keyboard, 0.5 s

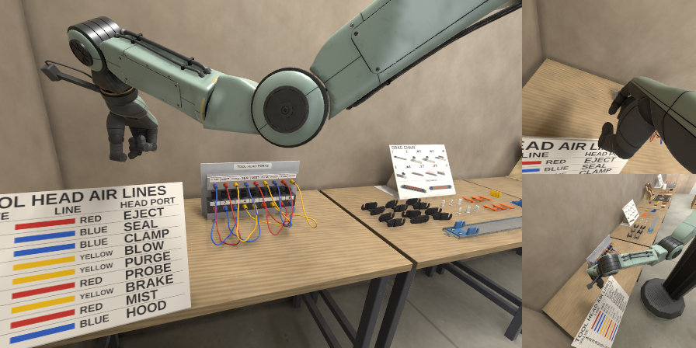R -312 174 549, -11 99 -8, 4 8 100, 10, tips 22 36 128, 23 77 131, 8 53 89, -13 49 80. Base. Camera 491, 2 32 95, 100 -6 0

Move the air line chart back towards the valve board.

> a62 f29 s49 i2 q15 l5 x1
